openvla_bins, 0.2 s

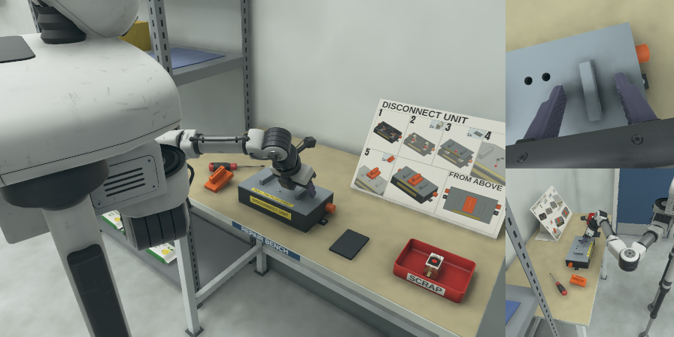R 142 59 1054, 38 53 76, 76 30 -58, 56. Base. Camera 649, -3 -88 -48

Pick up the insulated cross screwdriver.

121 110 117 124 123 123 130 128 128 128
